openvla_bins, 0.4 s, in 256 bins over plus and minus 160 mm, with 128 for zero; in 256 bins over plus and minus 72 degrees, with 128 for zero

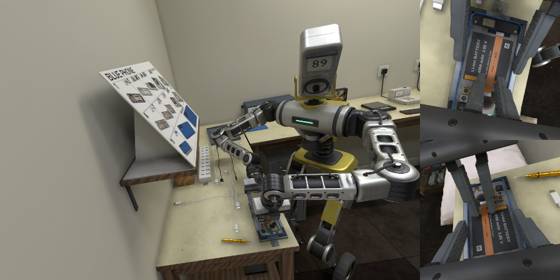R 203 261 764, 12 84 -52, -99 16 4, 68. L 212 277 731, 14 68 72, 98 -17 -4, 16. Base. Camera 612, -17 -90 -41

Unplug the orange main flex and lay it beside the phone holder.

128 128 128 128 128 128 158 128 128 128 128 128 128 27 128 128 128
